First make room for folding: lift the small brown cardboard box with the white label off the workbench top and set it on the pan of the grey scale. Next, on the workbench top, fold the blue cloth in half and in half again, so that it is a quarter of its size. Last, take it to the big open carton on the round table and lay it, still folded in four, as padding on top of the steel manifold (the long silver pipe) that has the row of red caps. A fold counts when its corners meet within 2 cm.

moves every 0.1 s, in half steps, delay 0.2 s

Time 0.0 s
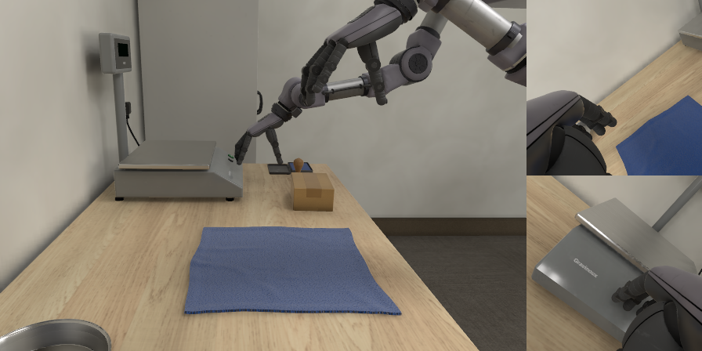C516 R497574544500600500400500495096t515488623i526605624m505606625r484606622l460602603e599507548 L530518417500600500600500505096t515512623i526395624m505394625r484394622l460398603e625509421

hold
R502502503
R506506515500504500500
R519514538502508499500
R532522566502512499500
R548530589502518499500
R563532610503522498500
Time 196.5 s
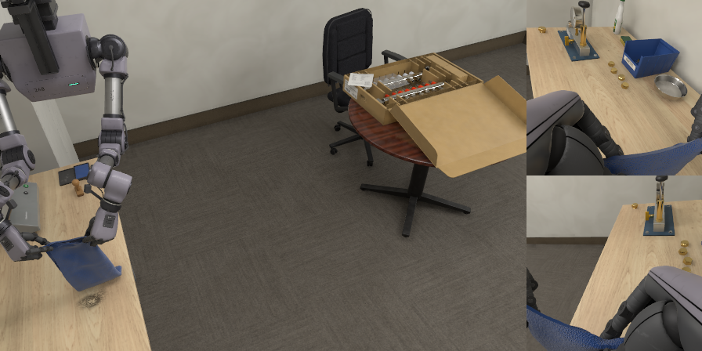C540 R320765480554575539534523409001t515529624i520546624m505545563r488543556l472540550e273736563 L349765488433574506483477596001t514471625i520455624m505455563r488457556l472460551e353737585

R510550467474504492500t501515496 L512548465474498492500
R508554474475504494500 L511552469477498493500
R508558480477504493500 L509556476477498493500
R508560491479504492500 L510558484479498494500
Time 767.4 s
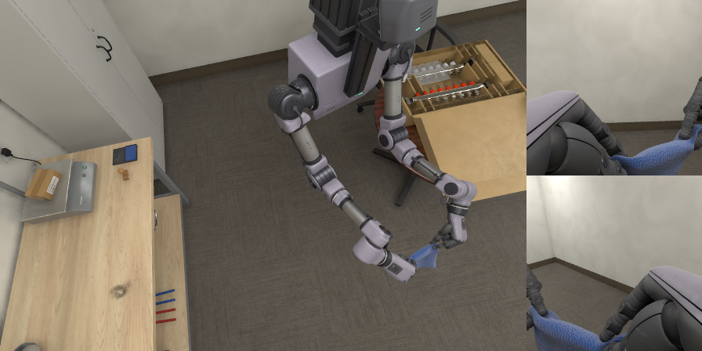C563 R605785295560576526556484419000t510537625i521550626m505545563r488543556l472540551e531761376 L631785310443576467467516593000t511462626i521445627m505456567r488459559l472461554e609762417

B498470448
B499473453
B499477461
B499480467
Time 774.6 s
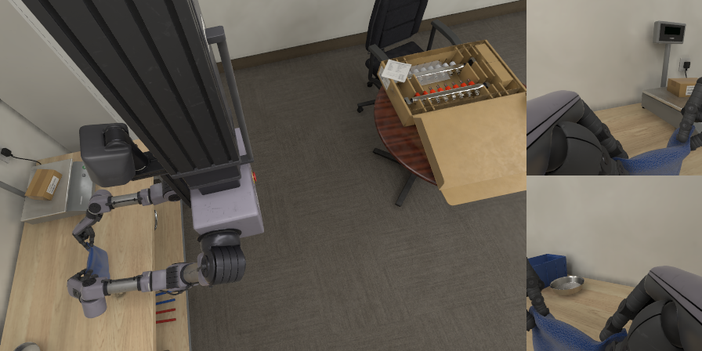C563 R279801322502575434408475469000t508539624i521550625m505545563r488543556l472540551e380770374 L285801294478575563597524505000t514464627i521446627m505456567r488458559l472461553e398769284

R560552512 L552552514r500499498
R567544513499500503500 L567548513t502483495i499513495
R570544514 L572548514t502484496i499512496m500500501l500501500
R567546513 L570548514t502482495i499513495r500501501l500501501
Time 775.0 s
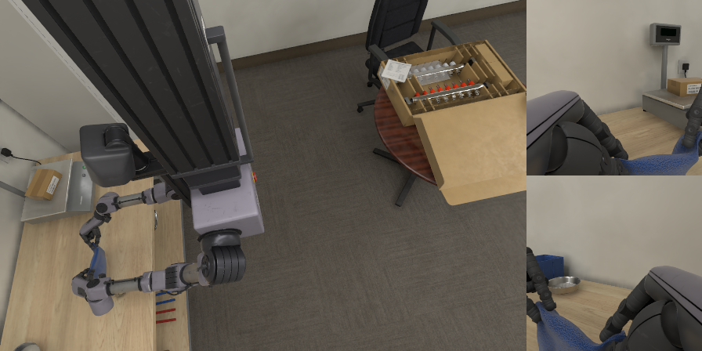C563 R282810325496574433410468470000t509539624i521550626m505545563r488543556l472540551e385774377 L286810296472574561595532505000t514463627i521445627m505455564r488458557l472460552e400772285

R563548510499500498500 L565550514t502481495i499515495
R561556511500500496500 L562554513502500499500t503480494i499516494m500500499r500501500
R557558511500500496500 L560558512503500496500t502483495i499514495r500499499l500499499
R554560511502500495500 L556560510502500495500t502484496i499512496l500499500
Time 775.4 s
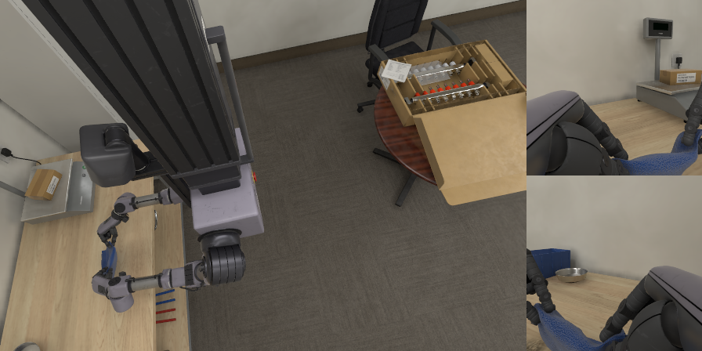C563 R296820327496574433410468470000t509539624i521550626m505545563r488543556l472540551e399782379 L300820299472575560595532505000t514463627i521445627m505455565r488458557l472461552e414781289

R554560511501500493500 L556562510501500493500m500500501r500500501l500500501
R556558510501500490500 L557562511501502490500m500500502r500501502
R557556511502500487500 L560558512502502487500l500501501
R551542508501500490500 L552544510503500489500m500500502
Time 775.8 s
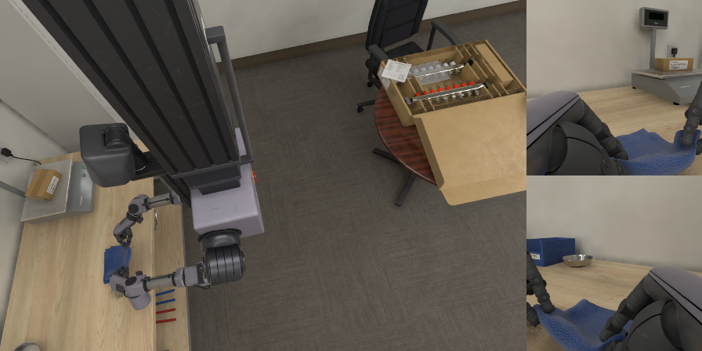C563 R308832329499575433409472470000t508539624i521550625m505545563r488543556l472540551e408786381 L312832301474575561596529505000t513463627i521445627m505456564r488457557l472460552e424785291

R541526507 L541526507r500500501
R529512507 L528512505
R521508504 L521508504
R514506504 L514504504
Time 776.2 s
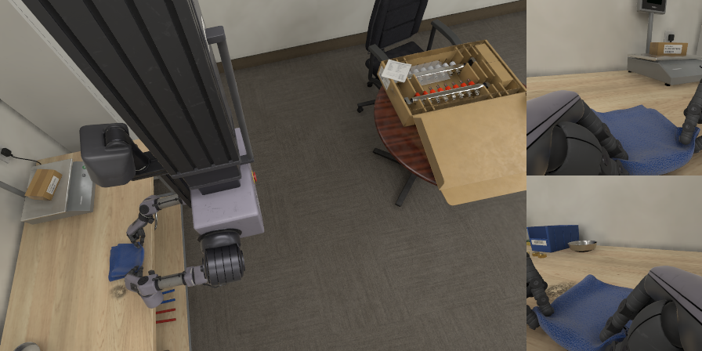C563 R318841331503575434407478470000t508539624i521550625m505545563r488543556l472540551e415788382 L323841303479575562597522506000t513464627i521446627m505456566r488458559l473461553e432787292

Ll500500501
hold
hold
R500498500t507511497i499488495 Lt502485496i499510496
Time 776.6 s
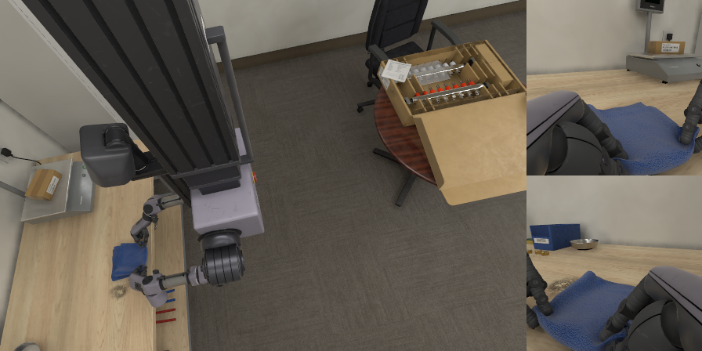C563 R321842332503575434407478470000t508539624i521550625m505545563r488543556l472540551e418789383 L327842304479575562597522506000t513464627i521446627m505456567r488458559l473461553e435788293

Rt507502499i500498499m500499503r500499503l500499503 Lt502494498i500502499m500501503r500501502l500501501
R500498500t506489501i501513501m500499506r500497507l500499505 L500498500t502508499i501489500m500501505r500501505l500501504
R502496499t507483501i502521500m500498509r500498506l501498508 L500494500t502515498i502483500m500501507r500501505l500501504
R500492500t505483500i502521499m500499508r500499506 L500492500t502516497i502484498m500500505r500501505l500501504
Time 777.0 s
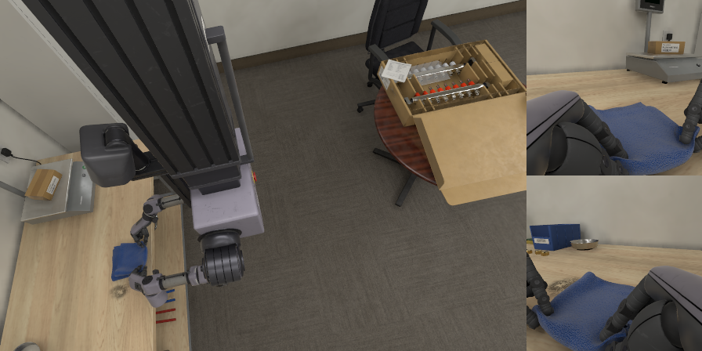C563 R321842332503575434407478470000t508539624i521550626m505544563r488543556l472540551e418789383 L326842304479575562597522506000t513463627i521445627m505456567r488458560l473461554e435788293

R500490500t501490500i501513499m500500506r500500505 L500490500
R499488498t500497500i500504500 L500488500t500504499i500497499
R500484500 L500484500
R503476501 L503476501i500501501
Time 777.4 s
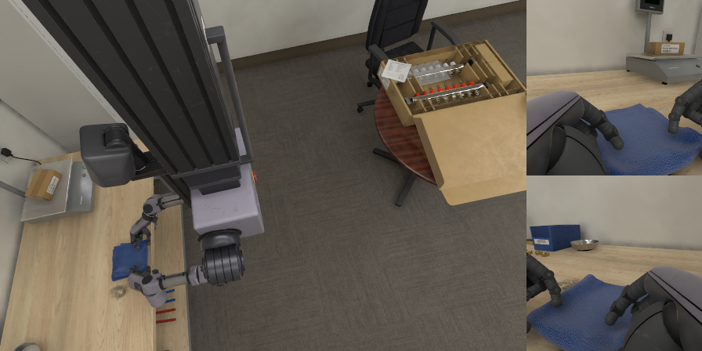C563 R321840332503575434407478470021t516521624i523572625m505543573r489540564l473538559e419789383 L326840304479575562597522506021t515478624i523428625m505457574r489460566l473463559e435788294

R504470503 L505472502i500501500
R504480500 L505482502
hold
hold
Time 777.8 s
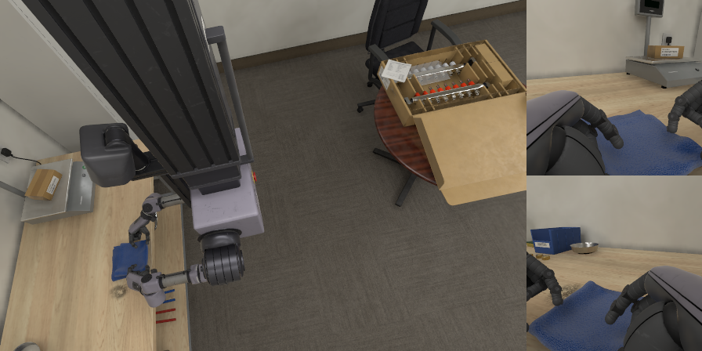C563 R322836332503575434407477470021t515521625i523572626m505543574r489540566l473538559e421789382 L327836304479575562597522506022t515479624i523428626m505457574r489460566l473463559e436788295

hold
hold
hold
R501500502
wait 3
R490490515505504493500 L488482486498494492500
R477478529509508488500 L475466473497490486500
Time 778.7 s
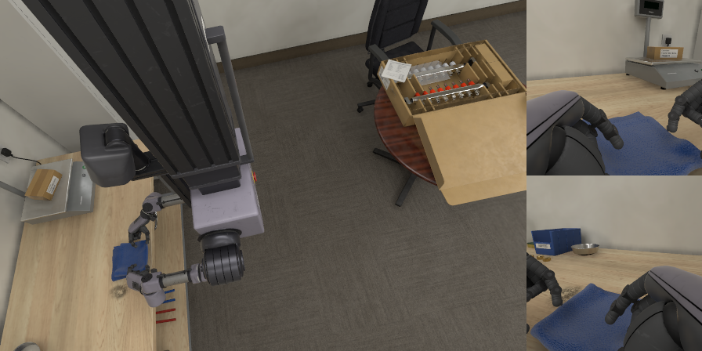C563 R322835332503575434407478470021t515521625i523572626m505543574r489540566l473538559e421789382 L327835304479575562597522506021t515479624i523428625m505457574r489460566l473463559e437788295

R469470538512512484500 L465456467496488481500
R471472535512512484500 L469462469496490481500
R485484522 L483476482
L493490492498496497500
